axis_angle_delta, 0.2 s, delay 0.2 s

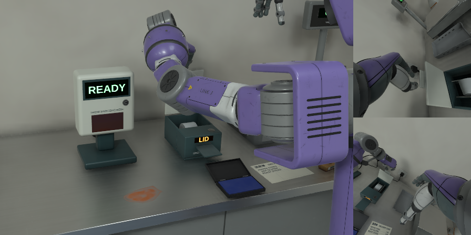R 484 -35 422, 0 0 -100, 100 0 0, 96, tips 15 -12 123, 21 106 124, 4 106 125, -13 107 122. L 715 122 213, 37 0 -93, -39 91 -16, 7, tips 15 -30 124, 16 -62 125, 6 -43 75, -10 -40 66. Camera -573 661 628, 85 -35 -38, -37 -93 4

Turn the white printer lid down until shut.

right position: 0.0 0.0 0.0
left position: -7.3 0.1 -2.2; rotation: 0.07 -0.88 0.47 0.5; gripper: 0.0; thumb: 0.0 -0.6 0.0; index: 0.1 0.5 0.0; middle: 0.0 0.0 0.0; ring: 0.0 0.0 0.0
